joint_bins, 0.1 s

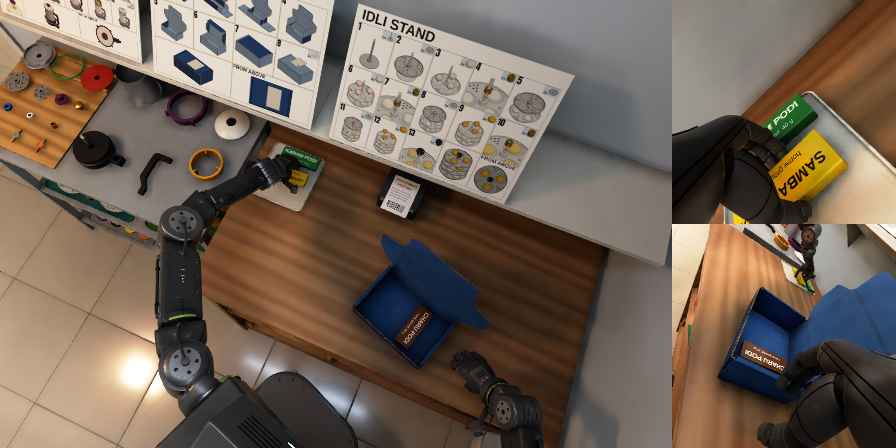R joints 82 63 -86 107 107 -56 -37, 481 -193 954, 0 0 -100, 27 96 0, 35, tips 13 16 105, 18 63 105, 4 63 105, -11 63 102, -23 65 91. L joints 75 61 -102 61 72 -31 39, 593 526 816, 0 0 -100, -92 -38 0, 39, tips 13 -14 104, 18 -66 105, 3 -66 105, -10 -65 102, -24 -62 92. Torso joints 710. Base. Camera 223 -40 2122, 25 26 -93, 71 -71 0

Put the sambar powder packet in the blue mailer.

128 128 128 128 128 128 128 111 128 128 128 128 128 128 128 128 128 128 128 128 128 128 128 128 128 128 128 127 128 129 78 128 128 128 128 128 128 128 128 128 128 128 128 128 128 128 128 128 128 128
